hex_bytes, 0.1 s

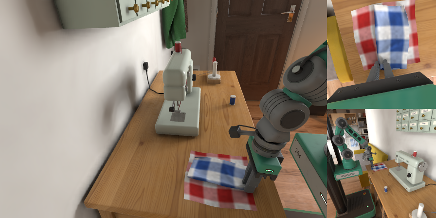R 218 492 352, -10 99 2, 16 0 99, 16. Camera 511, -3 52 85, 100 6 0

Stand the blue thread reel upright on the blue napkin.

8008007F4800800800DAF
